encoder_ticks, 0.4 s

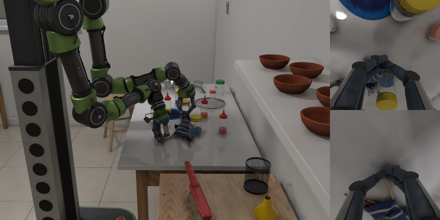R joints -54 7 91 -41 -103 -86, 383 70 16, 0 -1 -100, -67 74 -1, 0, tips 0 -6 143, 12 4 146, -12 7 146. L joints 6 -5 112 -7 -68 -166, 493 266 62, 0 -5 -100, 95 32 -1, 0, tips 0 3 143, 12 -3 145, -12 -6 146. Torso joints 618. Base. Camera 507 -1347 728, -7 93 -37, 100 7 -1
1438,2127,3078,1585,875,1068,0,0,-6,143,12,4,146,-12,7,146,2111,1995,3318,1973,1274,164,0,0,3,143,12,-3,145,-12,-6,146,618,0,0,2048

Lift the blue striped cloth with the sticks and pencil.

1439,2127,3072,1587,878,1071,0,0,-4,143,12,3,145,-12,5,145,2111,1995,3318,1973,1274,164,0,0,-4,140,12,3,142,-12,3,142,618,0,0,2048
